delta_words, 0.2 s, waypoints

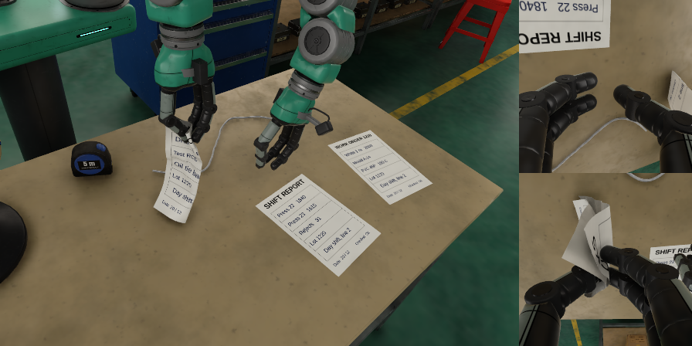R -54 420 505, 9 99 -11, 72 0 69, 0, tips 0 -7 146, 12 3 148, -12 3 147. L 90 516 560, -28 93 -25, -67 -38 -64, 15, tips 0 16 146, 12 -16 147, -12 -16 147. Camera 602, 10 70 71, 99 -14 0

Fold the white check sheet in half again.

R left 6 up 2 near 3 tipaway 1 cw 8 tipright 2t500513494i500489495m500490495 L right 0 tipaway 0 open 1t500500500i500500500m500501500
